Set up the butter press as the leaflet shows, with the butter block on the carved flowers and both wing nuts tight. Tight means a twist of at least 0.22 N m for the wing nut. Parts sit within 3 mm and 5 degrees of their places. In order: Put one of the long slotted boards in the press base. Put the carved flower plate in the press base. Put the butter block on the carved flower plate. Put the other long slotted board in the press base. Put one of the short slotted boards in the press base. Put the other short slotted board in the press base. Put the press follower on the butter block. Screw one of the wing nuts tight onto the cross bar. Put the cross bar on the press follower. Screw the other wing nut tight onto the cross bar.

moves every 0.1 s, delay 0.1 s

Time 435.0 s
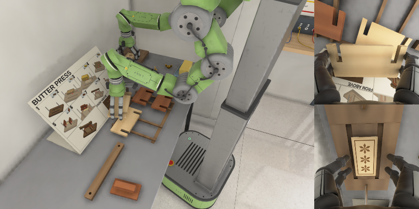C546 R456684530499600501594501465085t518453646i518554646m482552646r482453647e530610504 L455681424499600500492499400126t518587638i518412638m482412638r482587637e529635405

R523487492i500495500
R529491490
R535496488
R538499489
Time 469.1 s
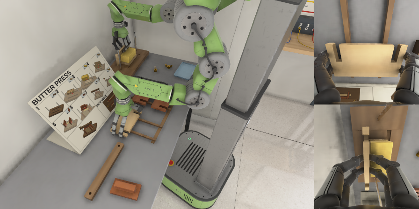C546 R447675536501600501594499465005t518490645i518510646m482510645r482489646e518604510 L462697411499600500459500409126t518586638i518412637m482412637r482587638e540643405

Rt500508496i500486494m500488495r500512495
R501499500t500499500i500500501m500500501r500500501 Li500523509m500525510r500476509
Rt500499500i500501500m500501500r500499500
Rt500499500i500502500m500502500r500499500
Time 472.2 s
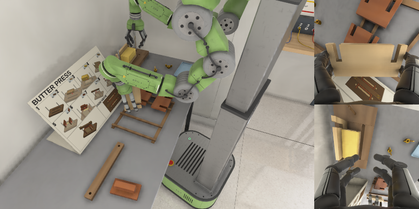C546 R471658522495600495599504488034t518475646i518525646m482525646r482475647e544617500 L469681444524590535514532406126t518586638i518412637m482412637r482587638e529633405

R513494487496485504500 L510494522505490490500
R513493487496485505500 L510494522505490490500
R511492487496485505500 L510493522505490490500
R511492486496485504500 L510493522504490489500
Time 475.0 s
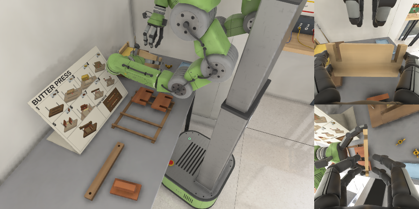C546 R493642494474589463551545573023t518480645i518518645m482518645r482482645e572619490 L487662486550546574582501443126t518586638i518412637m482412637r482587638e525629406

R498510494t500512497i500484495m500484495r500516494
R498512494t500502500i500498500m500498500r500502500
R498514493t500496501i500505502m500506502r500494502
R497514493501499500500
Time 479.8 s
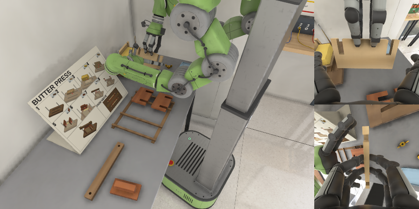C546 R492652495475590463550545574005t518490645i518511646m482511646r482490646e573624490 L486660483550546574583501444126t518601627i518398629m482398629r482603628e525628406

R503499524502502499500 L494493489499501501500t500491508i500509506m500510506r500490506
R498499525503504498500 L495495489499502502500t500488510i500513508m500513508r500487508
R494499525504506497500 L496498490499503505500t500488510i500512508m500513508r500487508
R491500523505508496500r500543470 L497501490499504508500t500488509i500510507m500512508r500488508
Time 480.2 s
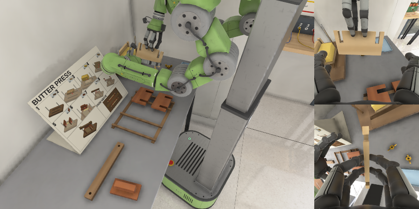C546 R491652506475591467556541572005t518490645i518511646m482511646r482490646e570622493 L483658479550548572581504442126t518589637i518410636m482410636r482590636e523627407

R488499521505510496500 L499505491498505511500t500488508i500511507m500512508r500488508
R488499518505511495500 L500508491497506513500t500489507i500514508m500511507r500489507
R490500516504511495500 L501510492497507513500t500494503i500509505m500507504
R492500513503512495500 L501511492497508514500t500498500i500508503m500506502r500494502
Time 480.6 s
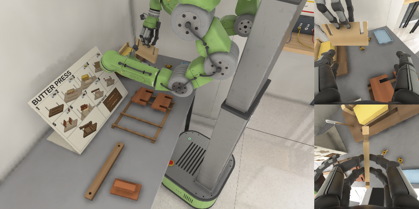C546 R486652514478595477569532565005t518490645i518511646m482511646r482490646e563620496 L482661475546559566574515435126t518576646i518423645m482423645r482578644e525627406

R495500511502513495500 L501511492497508514500t500502499i500501501m500501501r500499501
R497500509501514495500 L501510492497508514500t500499500i500503501m500502501r500497501
R497501508501514495500 L501510492497509513500t500498501m500502501r500498501
R497500507501514495500 L501510492496509513500t500497501i500509504m500510504r500490504
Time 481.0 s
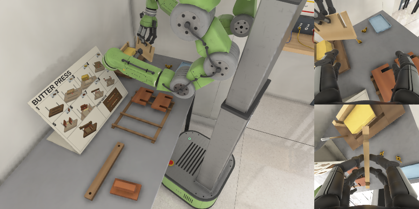C546 R484653519482597482583525550005t518490645i518511646m482511646r482490646e559619498 L482667471541570559561527425126t518575646i518427646m482425646r482574646e527629406

R497500507501513495500 L500510492496509513500t500498501i500500501m500502501r500499501
R498500507501514495500 L500510491496510513500i500499500
R501499500500500500500 L501499500500500500500m500497499
hold
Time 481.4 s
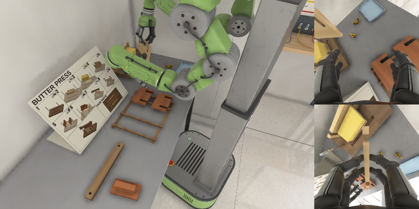C546 R483653521485598485590520539005t518490645i518511646m482511646r482490646e557618499 L481670469537577552551531419126t518573647i518428647m482428647r482573647e528630405

hold
R501499499
hold
hold
Re499499500 Le499505500
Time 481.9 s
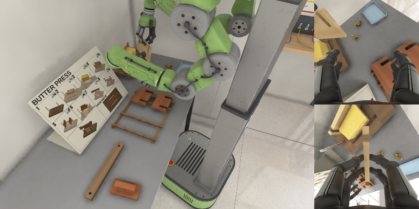C546 R483653520484598484588521542005t518490645i518511646m482511646r482490646e557619498 L481669469538575554553530421126t518573647i518427647m482428647r482573647e527629405

L501500499
hold
hold
hold
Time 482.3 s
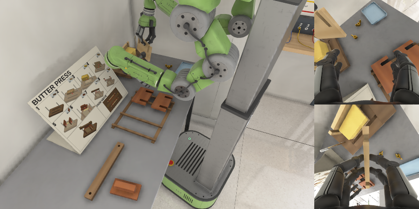C546 R483653520484597484588521542005t518490645i518511646m482511646r482490646e558619498 L481669469538575554553530421126t518573647i518427647m482428647r482573647e527631405

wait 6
R501499500500501500500 L501500499500501501500
R501499501500503499500 L501501497499502503500
R500500502500505499500 L500502495498504505500
R499500503501507498500 L500503494498506507500
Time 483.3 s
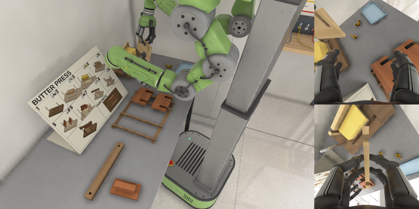C546 R483653521485598485590520540005t518490645i518511646m482511646r482490646e557619499 L481670468537577552551531420126t518573647i518427647m482428647r482573647e528631405

R499500504501509497500 L499504493497507509500
R498500504501511496500 L499506491496509510500
R501499500500500500500 L501499500500500500500
hold
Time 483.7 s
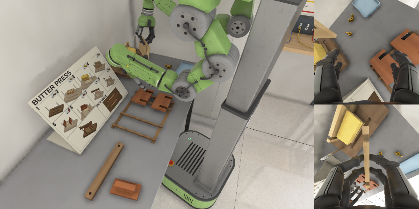C546 R482654522487598488595516528005t518490645i518511646m482511646r482490646e556618499 L480672466532583546538533414126t518573647i518427647m482428647r482573647e528631405

hold
L501500499
hold
hold
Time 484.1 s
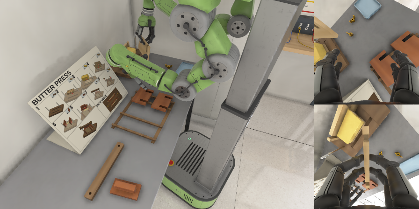C546 R483654522486598487593518533005t518490645i518511646m482511646r482490646e556618499 L481671467534581548543532416126t518573647i518427647m482428647r482573647e528631405

R501500499500501500500
R500500500500502500500
R499500500500504499500
R498499501501507497500
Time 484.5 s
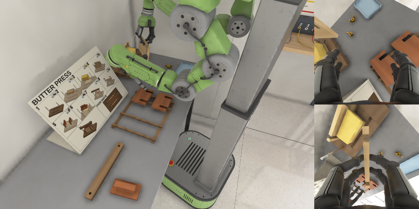C546 R482654522486598487593517531005t518490645i518511646m482511646r482490646e556618499 L481671467534581548543532416126t518573647i518427647m482428647r482573647e528631405

R497499502501510496500
R495500502501513496500
R494500502502515496500
R495500502502516496500
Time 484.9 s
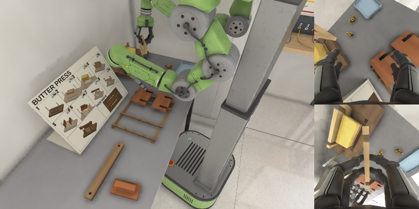C546 R480654523490599490598511516005t518490645i518511646m482511646r482490646e552618500 L481671467534581548543532416126t518573647i518427647m482428647r482573647e528631405

R494499502502516496500
R494500502502515496500
R494500503502515496500
R495500503502516496500
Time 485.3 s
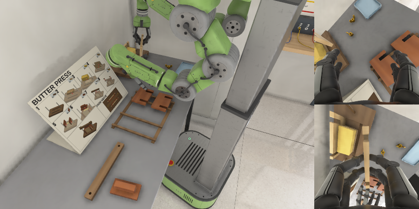C546 R477655524495600495600505493005t518490645i518511646m482511646r482490646e548616500 L481671467534581548543532416126t518573647i518427647m482428647r482573647e528631405

R493499503503515497500
R491500504503514497500
R488501504502511498500
R484502505501509498500t500529481m500457468r500542471
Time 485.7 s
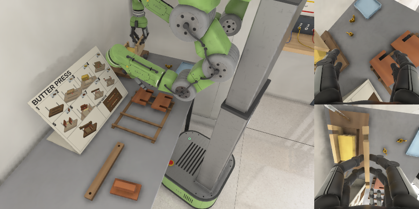C546 R474655526499600499596500472005t518490645i518511646m482511646r482490646e542615501 L481671467534581548543532416126t518573647i518427647m482428647r482573647e528631405

R483503505501506499500
R483503506501503500500 L501499500
R487502505
R491500504
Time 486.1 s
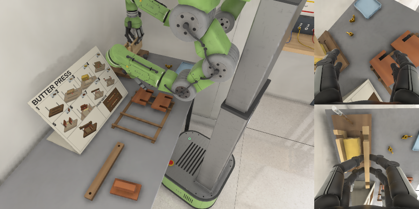C546 R466657529502600500593498465005t518490645i518511646m482511646r482490646e535613503 L480671467534581548544532416126t518573647i518427647m482428647r482573647e528631405

R496499502
hold
R501499500
hold
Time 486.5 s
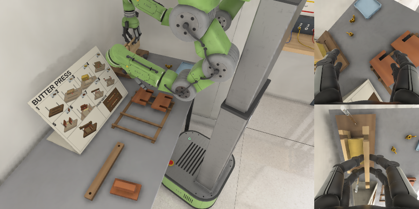C546 R464657529501600500594499465005t518490645i518511646m482511646r482490646e534613504 L481671467534581548543532416126t518573647i518427647m482428647r482573647e528631405

hold
L501501499500501501500
L501499500500500500500
hold
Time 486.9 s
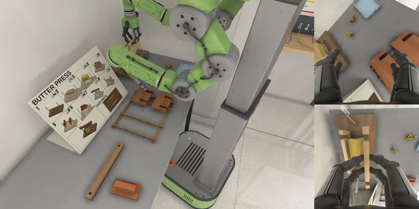C546 R464657529501600500594499465005t518490645i518511646m482511646r482490646e534613504 L480671467534581548543532416126t518573647i518427647m482428647r482573647e528631405

hold
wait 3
R501501500 L500500500
R501503500 L500501501
R501507500 L498503502
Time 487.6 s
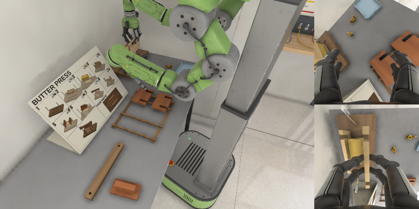C546 R464658529501600500594499465005t518490645i518511646m482511646r482490646e534614504 L480671467534581548543532416126t518573647i518427647m482428647r482573647e528631405

R501510500 L497504503
R501512500 L495505504
R501513499 L495505505
R501513500 L495504505
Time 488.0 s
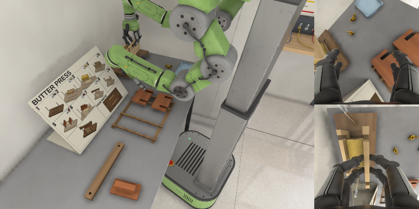C546 R464663530501600500594499465005t518490645i518511646m482511646r482490646e534616504 L478673468534581548544532416126t518573647i518427647m482428647r482573647e525632406

R501512500 L496504504
R502509500 L498503503
R501505500 L499502502
R501502500
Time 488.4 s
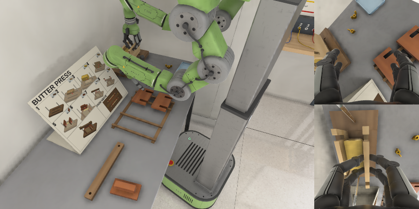C546 R464668530501600500594499465005t518490645i518511646m482511646r482490646e535618504 L477675470534581548543532416126t518573647i518427647m482428647r482573647e524633407

hold
L501499500
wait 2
R501500500
R501502500
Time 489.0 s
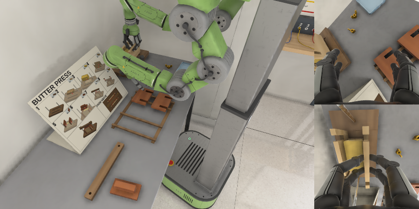C546 R464668530501600500594499465005t518490645i518511646m482511646r482490646e535618504 L476675470534581548544532416126t518573647i518427647m482428647r482573647e524633407

R501503500
R500504500
R500506499
R501506499
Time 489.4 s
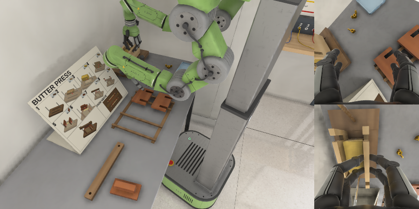C546 R463671530501600500594499465005t518490645i518511646m482511646r482490646e535619504 L476675470534581548544532416126t518573647i518427647m482428647r482573647e524633407

R501504499
R501502500
hold
hold
